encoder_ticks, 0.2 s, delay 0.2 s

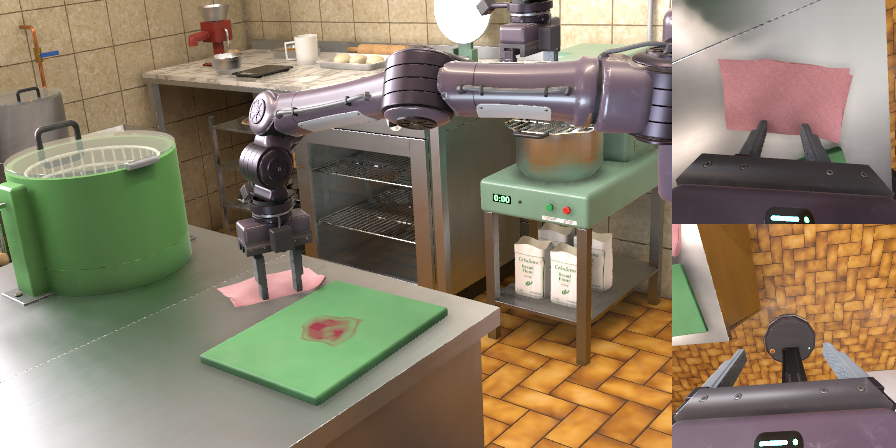R joints 162 4 -124 107 -37 60 -159, 374 30 1152, 0 0 -100, 0 -100 0, 110. L joints 97 32 -123 42 -73 26 78, 624 397 894, 1 0 -100, -41 -91 0, 48. Torso joints 712. Camera -353 1247 1443, 66 -67 -33, -73 -68 -9
3888,2088,632,3262,1632,2736,239,110,3151,2413,649,2522,1213,2339,2931,48,712

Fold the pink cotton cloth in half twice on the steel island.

3889,2090,633,3265,1632,2736,239,110,3164,2411,646,2520,1195,2345,2922,83,712
